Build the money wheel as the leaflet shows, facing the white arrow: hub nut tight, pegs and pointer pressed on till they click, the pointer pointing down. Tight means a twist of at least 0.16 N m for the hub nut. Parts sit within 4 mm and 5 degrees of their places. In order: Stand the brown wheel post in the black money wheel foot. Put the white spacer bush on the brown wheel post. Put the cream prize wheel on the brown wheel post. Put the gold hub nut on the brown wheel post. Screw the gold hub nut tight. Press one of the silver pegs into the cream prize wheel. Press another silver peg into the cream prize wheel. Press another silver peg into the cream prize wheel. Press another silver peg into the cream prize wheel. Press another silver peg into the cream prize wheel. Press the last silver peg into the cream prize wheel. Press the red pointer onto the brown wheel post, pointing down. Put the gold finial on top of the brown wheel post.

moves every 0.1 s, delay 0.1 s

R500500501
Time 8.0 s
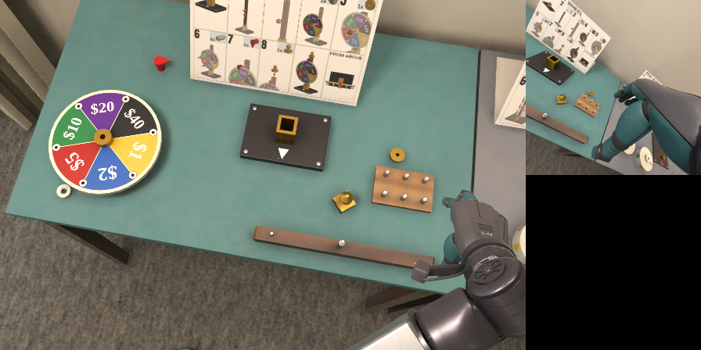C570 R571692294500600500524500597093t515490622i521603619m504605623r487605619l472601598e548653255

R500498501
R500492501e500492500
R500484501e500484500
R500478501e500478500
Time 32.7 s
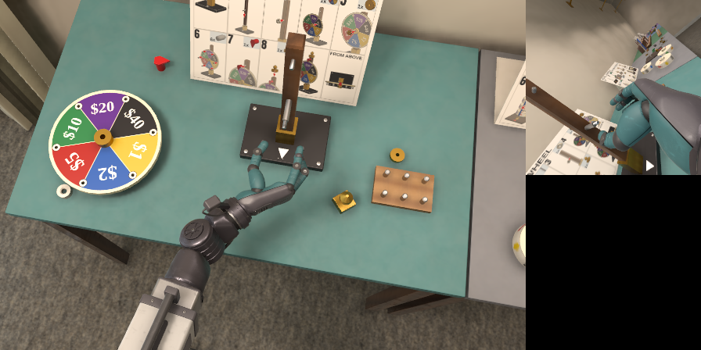C570 R508724342520501598598498480057t515511623i522585623m504583624r487577619l473581607e464720276

Rt500483499i502516496m502520499r503461468l508457475
Rt500489499r503474472l507468469
Rr501489484l504484474
Rr501496490l502497487
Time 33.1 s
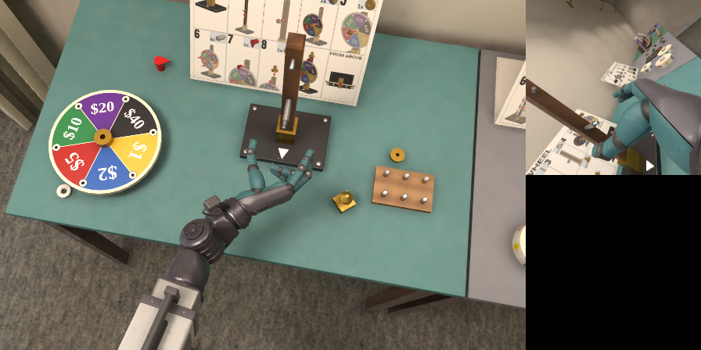C570 R508724342520501598598498480093t515491622i524603619m506604623r490535587l480535581e464720276

Rr501497493l502499494
R495503500499501500500t500504500i500497501m500497500r501498494l501499496
R485508499497503501500t500507500i500494502m500493500l501499498
R473513498494505502500t500510500i500491503m500490500
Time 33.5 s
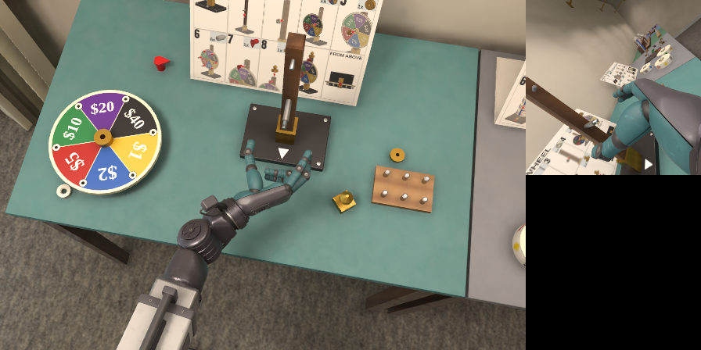C570 R506725342521503598598498479093t515492622i524602620m506603623r491532579l482532571e463720276

R463516499491507502500t500510500i500492502m500489500
R456518501490508503500t500510500i500493502m500489500
R452517503489507504500t500510500i500492501m500489500
R450516504487506505500t500509500i500491501m500489500
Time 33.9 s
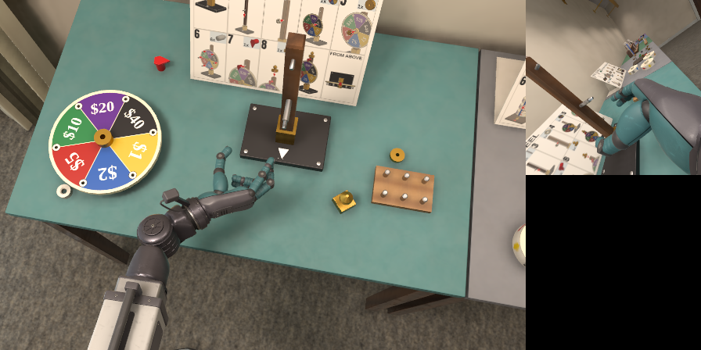C570 R489733341531516594595498469071t515505622i524592622m506589623r491531578l482532570e447721278

R450514505487505506500t500508500i500489501m500495500
R448514504487504507500t500506500i500494500m500495500
R448513503486504507500t500505500m500496500
R449512502485503507500t500499500i500499500
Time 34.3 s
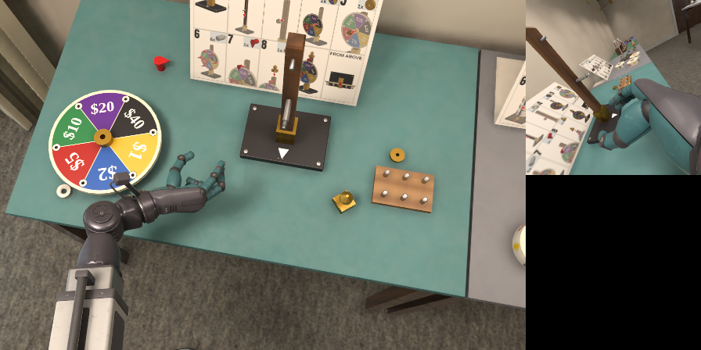C570 R466740341536536586592499462051t515514622i524581623m506580623r491531578l482532570e427719283

R450511501485503508500t500500499i500497500
R452510500486503508500t500502500
R452510499486502508500t500504499i500499500m500497499
R451508498486502508500t500499500m501500500
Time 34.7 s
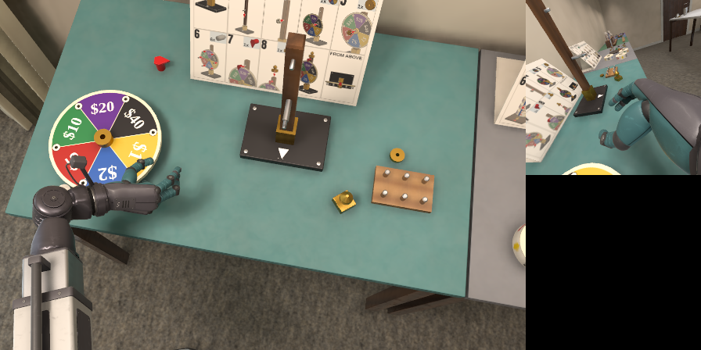C570 R444745340535558574590500457047t515516622i524578623m506578623r491531578l482532570e409714289

R449507499485503508500t500500499i500499500m500499500
R449507500485503509500t500500501i500499500m500501500
R452508500486503509500t500501500m500501500
R453509498486502509500
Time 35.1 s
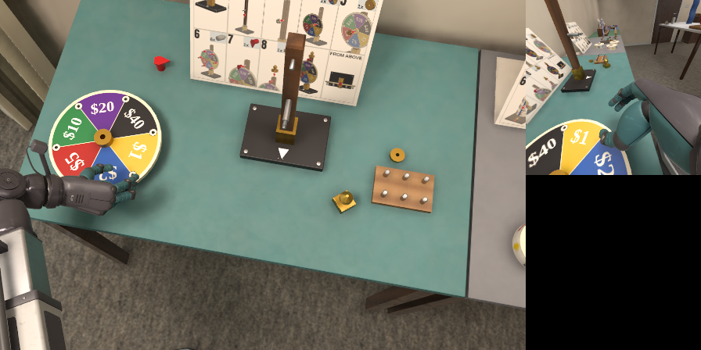C570 R421749338530576558588501453046t515516622i524578623m506577623r491531578l482532570e392710296

R451510497485502509500
R451511497485503509500
R453513498486503509500
R456517499485502509500
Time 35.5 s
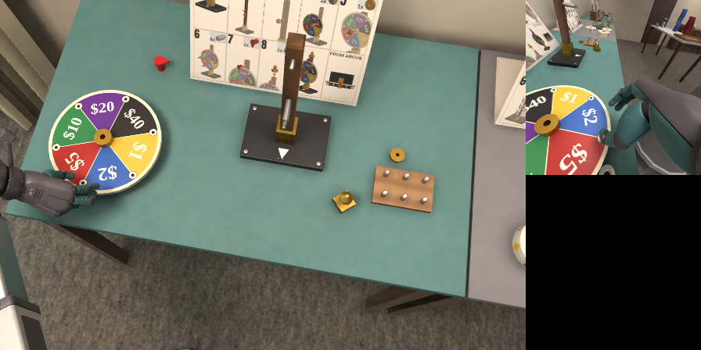C570 R399755335522589539586501449046t515517622i524578623m506578623r491531578l482532570e376708304

R459521501485502509500
R466521502487502508500
R476518503490501507500
R487512503493501505500
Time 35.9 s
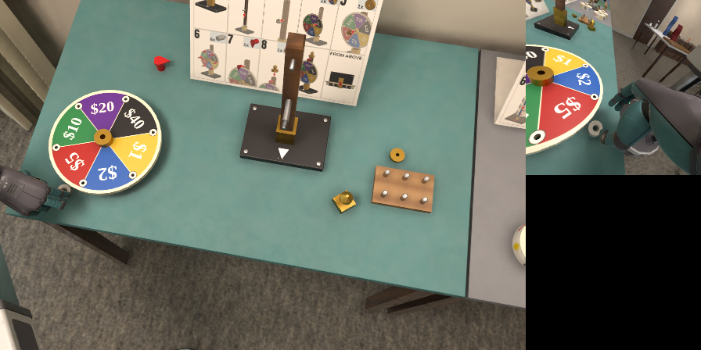C570 R382764334513597519585499447046t515517622i524578623m506578623r491531578l482532570e364711314

R495505501
hold
hold
hold
hold
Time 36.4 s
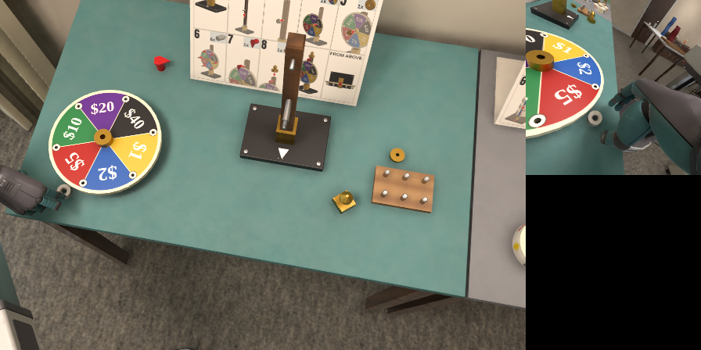C570 R379766334510598515584500446046t515517622i524578623m506578623r491531578l482532570e361714317

hold
R505506504
R508513507t500501500i500497500m500498500
R508516507t500504500i500494500m500495500
R507515506t500508500i500491500m500492500
